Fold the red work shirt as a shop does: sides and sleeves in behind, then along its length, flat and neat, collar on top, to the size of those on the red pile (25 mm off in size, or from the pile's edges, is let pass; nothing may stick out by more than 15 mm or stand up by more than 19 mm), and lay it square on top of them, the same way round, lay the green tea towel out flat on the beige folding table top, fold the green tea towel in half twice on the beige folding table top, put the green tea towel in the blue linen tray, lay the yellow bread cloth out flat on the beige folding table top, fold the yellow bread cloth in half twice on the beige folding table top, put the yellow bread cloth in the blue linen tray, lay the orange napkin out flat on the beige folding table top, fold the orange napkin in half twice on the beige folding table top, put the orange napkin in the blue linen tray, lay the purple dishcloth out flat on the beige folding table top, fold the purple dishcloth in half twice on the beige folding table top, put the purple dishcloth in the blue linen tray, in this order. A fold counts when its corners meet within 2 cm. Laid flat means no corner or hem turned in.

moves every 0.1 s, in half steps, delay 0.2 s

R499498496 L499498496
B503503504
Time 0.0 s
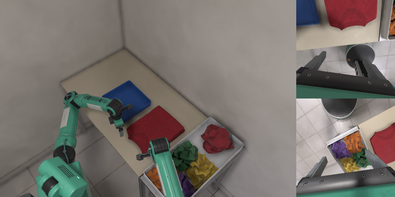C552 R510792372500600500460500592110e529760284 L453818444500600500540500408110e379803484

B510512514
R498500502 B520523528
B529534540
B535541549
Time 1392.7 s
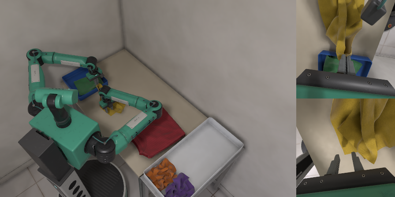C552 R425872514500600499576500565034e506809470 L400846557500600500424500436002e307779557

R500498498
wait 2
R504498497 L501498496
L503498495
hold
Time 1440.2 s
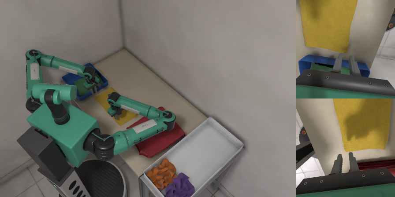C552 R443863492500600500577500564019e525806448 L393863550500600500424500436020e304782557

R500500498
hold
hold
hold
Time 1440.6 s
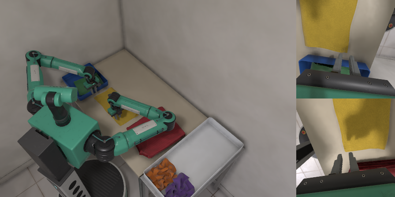C552 R443863492500600500577500564019e525806448 L393863550500600500424500436020e303783557

hold
R500498498500500500504 L502500498502504500500
R500498500500502500500 L502498498502508500504
R502498502502506500500 L499498496500516500500
R503500504502510500500 L500498498500524500500
R503498508500512500500 L500498498500530500500
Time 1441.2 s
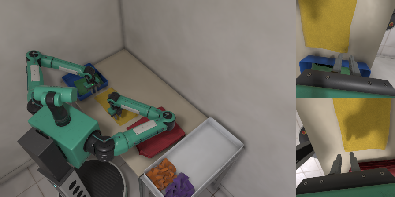C552 R443863492500600500577500564023e525807449 L393863550500600501422500438023e304783557

R503498510500512500500 L500498498500534500500
R505498509500514500500 L500498498500536500500
R503498508500514500500 L500498498500536500500
R503498510500514500500 L500496498500536500500
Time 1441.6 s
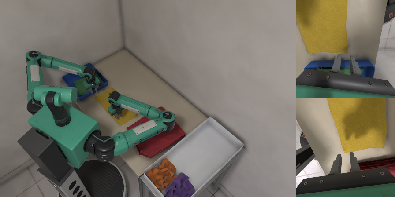C552 R444863494500600500582500558023e525807449 L393863550500600500411500455024e303783557

R503498510500512500505 L498496498500536500504
R503498510500512500500 L498498498500538500500
R503498508500514500500 L500498498500536500500
R503498508502514500500 L500498498500536500500
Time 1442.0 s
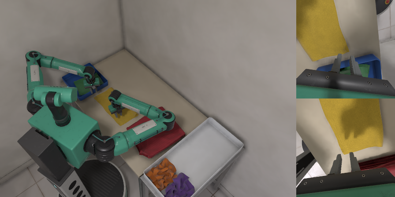C552 R444863496500600500587500549024e524807449 L393863551500600500402500480024e303784557

R503498508502514500500 L500498498502536500500e506494501
R503498508500514500500 L500498498502536500500
R503498510500514500500 L499496496500536500500
R503498510500514500500 L499498496500536500500
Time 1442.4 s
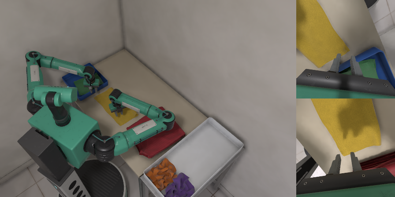C552 R445862499501600500592499540028e524807450 L393863551500600500400500507028e303784557

R503498508500512500500 L500496498500536500500
R505498507500512500500 L500496498500536500504
R505498509500514500504 L500498498500536500500
R503498510502514500500 L500498498500536500500
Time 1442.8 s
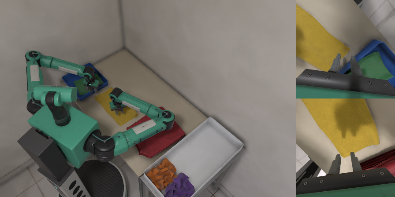C552 R446862501500600500595500530028e523807450 L393862551500600500407500536029e303783557

R501498510502514500500 L500498498500536500500
R504498512500514500500 L498498498500536500500
R504498514500514500500 L500498498500536500500e500496500
R504498516500514500500 L500498498500536500500
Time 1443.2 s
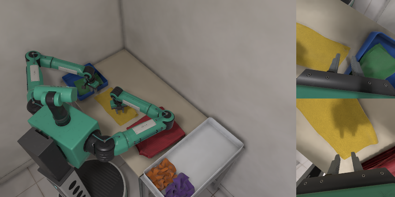C552 R447862504501600500598499520032e523807451 L392862551500600500420500559032e302784557

R504498516500512500500 L500498498500536500500
R504498518500512500500 L500498498500536500500
R502500518500514500504 L500500498500536500505
R505498520502514500500 L500500498500536500500
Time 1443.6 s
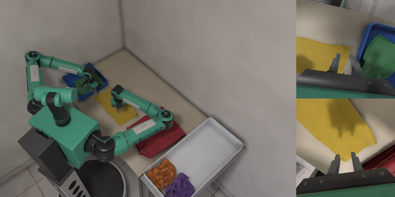C552 R447862507500600500599500511032e522808452 L392862551500600500435501576032e302784556

R505498520502514500500 L500500498500536500500e504496501
R504498518500514500500 L500500498502536500500
R502498518500514500500 L500498498502536500500
R502498518500514500500 L500500498500536500500
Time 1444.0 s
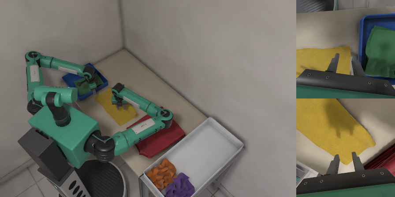C552 R448862512500600500600500500036e521808454 L392863551500600499461501592037e302783556

R504498518502514500500 L500498498500536500500
R504498518502512500500 L500498498500536500500
R502498518500512500504 L500498498500536500500
R502498518500514500500 L500500498500536500500
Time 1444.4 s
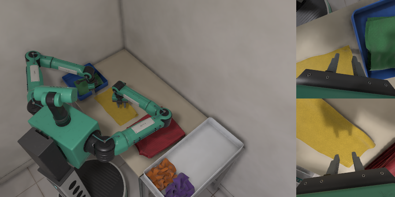C552 R449862516501600500600499490036e519808456 L392863551500600500486500599037e302784556

R504498518500514500500 L500500498500538500504e504496501
R504498518500514500500 L500500498500536500500
R502498518500514500500 L502498498500536500500
R502500518502514500500 L502498498500536500500
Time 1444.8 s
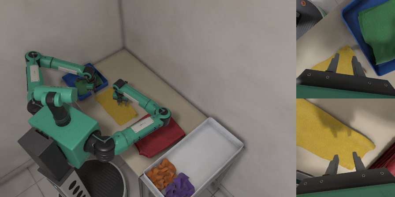C552 R450862520500600499598499480040e518808458 L392863551500600500514500599041e302783556

R504500518502512500500 L500498498500536500500
R504500516500512500500 L500500498500532500500
R504498512500510500500 L500500498500526500500
R503498508500508500500 L500498498500518500500
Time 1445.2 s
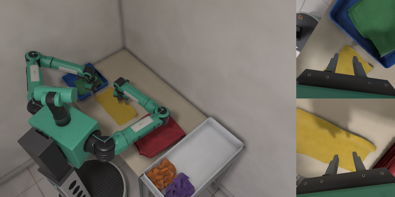C552 R450862525500600500596499471040e516809460 L392863551500600499538501592041e302784556

R501498504 L500498498500512500500
hold
hold
R502498498
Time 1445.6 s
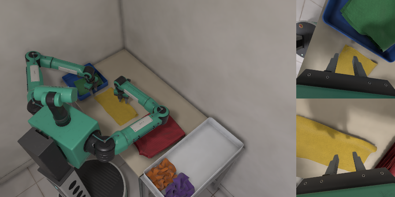C552 R451862527500600499594499467040e516809460 L392864551500600499549501587041e302784556

hold
hold
hold
L501498496
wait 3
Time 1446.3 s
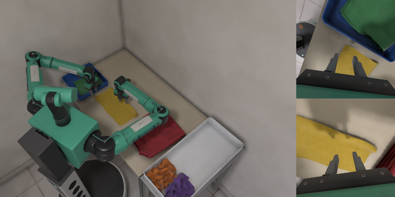C552 R451862527500600499594499467040e516809460 L392864551500600499550501587041e302784556

R498498502502502500500 L502496498500504500500
R497500506502504500500 L500496498500508500500
R496500513500508500500 L500498498502514500500e504494501
R495500519500510500500 L500500498502520500500
R493498525500514500500 L500500498500528500500
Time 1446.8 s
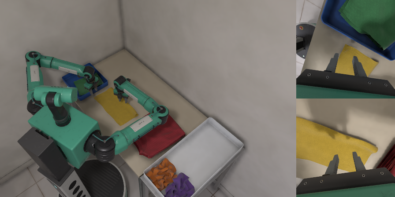C552 R450862528501600500594500465040e515809461 L392863551500600499553501585041e302784556

R492500529500516500500 L500500498500532500500
R488498532500516500500 L500500498500532500500
R488500532500516500504 L500500498500532500500
R490500534502518500500 L500500498500534500500
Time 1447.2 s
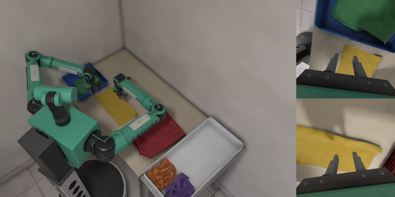C552 R448862535501600499589499454040e510809466 L392864551500600500571500570041e302784557

R492500533502518500497 L500498498500534500500
R492500531502516500500 L500498498500534500500
R490500532500516500500 L500500498500534500504e504496501
R490500532500516500500 L500500498500532500500
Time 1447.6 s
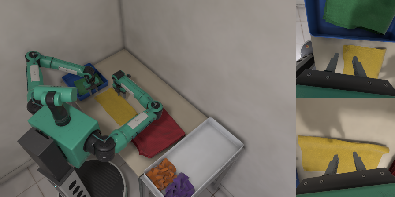C552 R446863542501600500582499443041e505809471 L392864551500600499586500551041e302784557

R488500532502516500500 L500500498500532500500
R486500532502516500500 L500500498500534500497
R483500535500518500500 L500502498500534500500
R479502537500518500500 L500502498500532500500
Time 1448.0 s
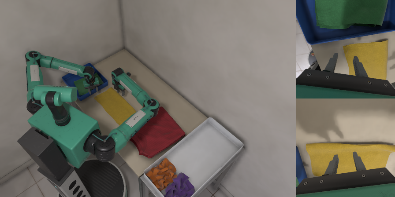C552 R444863550501600500575499434041e499809475 L392865552500600499596500528041e302784557

R475506536502518500500 L500504498500532500500
R467508537502518500500 L502506498502534500500
R463508539502518500500 L501506496502534500500
R461508542502518500500 L501506496500532500500e510498503
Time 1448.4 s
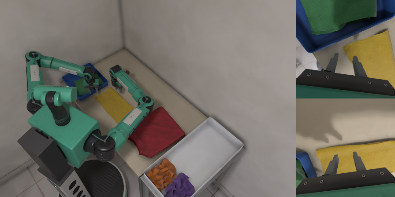C552 R438865558501600499566499425041e490809481 L392866552500600500600500504042e302785557

R461508540500520500500 L500508498500532500500
R459510540500520500500 L500508498500534500500
R459512538502518500500 L499510496500534500500
R461516538502518500500 L499514496500534500500
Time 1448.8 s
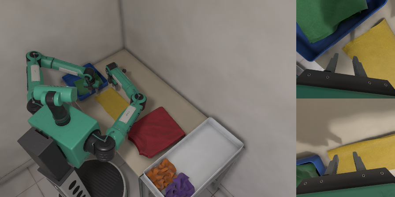C552 R431867566500600499556499417041e481809486 L392868552500600500599500483042e303784557

R464518533502518500500 L499518496500530500500
R471524524502514500500 L502524498500522500500
R478530515 L502530500502512500500
R487528506 L500528498
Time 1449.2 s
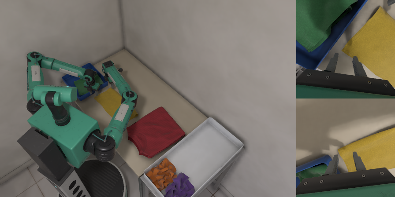C552 R423871574500600499545499410041e467810491 L391871551500600499592500461042e303786557

R492520501 L500522498
R497510496 L500510498500500500500
R499502496500502500500
hold
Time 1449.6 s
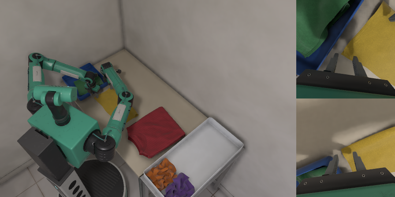C552 R420876576501600499543499410041e460812492 L391877552500600500591500458042e305789558

L499498496
hold
hold
R501496496
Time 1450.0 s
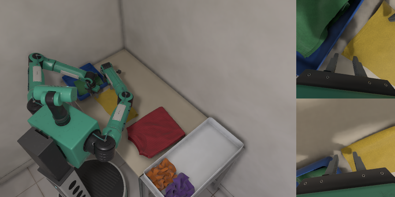C552 R420877576501600499543499409041e460813492 L391877552500600500591500458042e305789558

hold
hold
R501498496
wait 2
R502502498 L502502498
R504508499 L502508498500500498500
R506516499498500500500 L500514498497500496500
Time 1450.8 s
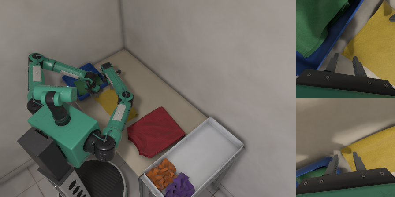C552 R420876576501600499543499410041e460813492 L391877552500600500591500458042e305789558

R508518501498500498500 L498516498
R506516501498500498500 L500514498499500496500
R506510499 L500510498
R504504497 L499504496
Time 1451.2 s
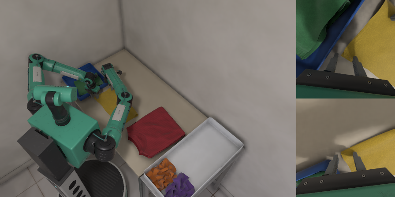C552 R421880576501600498543498410041e458814492 L391880552502600499591498458042e304791557

hold
hold
hold
R501500496 L502500498
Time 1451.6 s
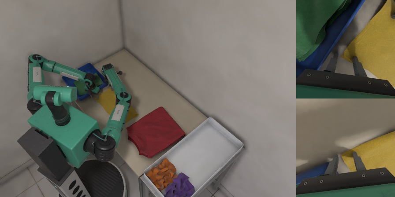C552 R422881577501600497543497410041e457815492 L391882552503600499591497458042e303792557

R501506496 L502506498
R501512496 L502510498
R499512496 L500512498
R499512496 L500512498
R501514496 L500514498
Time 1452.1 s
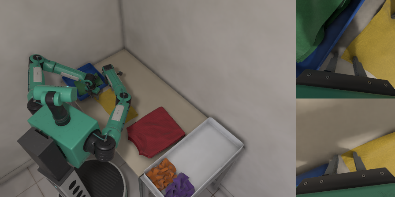C552 R422883577501600498543497410041e457815492 L391883552503600499591497458042e304792557

hold
hold
hold
L500512498
hold
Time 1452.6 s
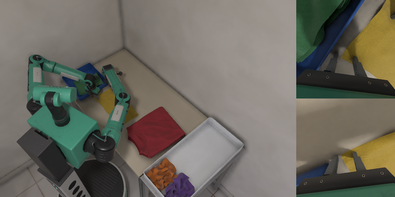C552 R422883577501600498543497410041e455815492 L391883552503600499591497458042e304793558

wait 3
R501512496500500500496 L500510498498500500496
L501510496
R503512494500502500495 L503512495498500500491
R503512492 L505512495
R503512492500500500497 L505510495498500498496
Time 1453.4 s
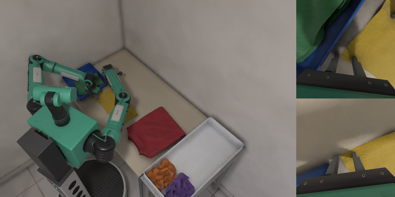C552 R422883576501600497543497410032e456815492 L392883551503600498591496458032e304793558

R505514491498500500500 L507510493
R505514491498500500496 L507510493500500498496
R505512491 L507512493
R505512489500500500495 L507510493498502498495
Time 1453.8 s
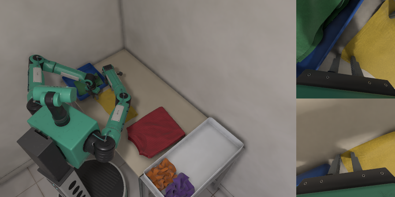C552 R422883576502600496542496409026e456815492 L392883551504600498591495458025e304793558

R505514489498500500500 L509510493
R507514491498500498495 L507510493498500498496
R505512491 L507510493497500496500
R505514491498502498494 L505512493497500496496
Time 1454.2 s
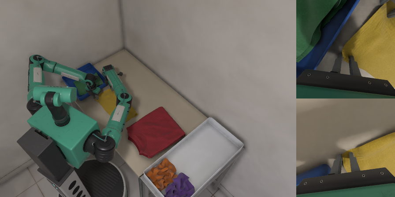C552 R423883575501600496543495410019e458816492 L393883551505600497590494458016e305793558

R505514491 L505512493
R505512491496500499496 L507510493497500496495
R507512489496500499500 L509510493495500497500
R507514491496500499497 L509510493495500497496
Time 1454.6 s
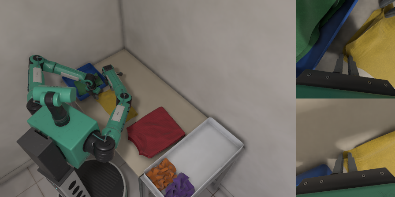C552 R423883574502600494542494409010e458816492 L394883551507600497590492458011e304793558

R507514489495500497500 L511510490
R507512491495500497500
hold
hold
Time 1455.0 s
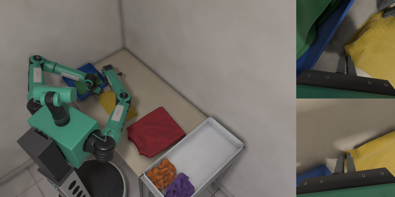C552 R423883573504600492542491410008e457815492 L395883550509599495590490458005e304794558

L501512496
R507514491
hold
hold
hold
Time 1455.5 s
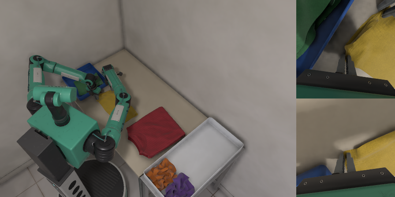C552 R423883573504600492542491410008e457815492 L395883550509599495590490458005e304794558

hold
R507512493
hold
R507514493
hold
hold
hold
hold
R507512493
hold
R507514493
hold
hold
hold
R507512493
hold
R507514493
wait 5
R507512493
hold
R507514493
hold
hold
hold
hold
R505512493
hold
R507514493
hold
hold
hold
R505512493
hold
R505514493
hold
hold
hold
hold
R507512493
hold
hold
hold
hold
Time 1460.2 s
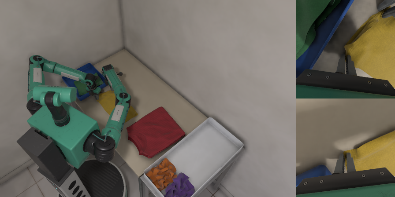C552 R423883573504600492542491410008e457815492 L395883550509599495590489458005e304794558

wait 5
R505512493500502500500 L499510496500500502500
R505510493502502502500 L499508496503500506500
R505506495508500503500 L499504496506500511500
R505500495513500504500 L499498496506502515500
R504490497509498505500 L499490496506504513500
R502482498505498503500 L499480496503506508495
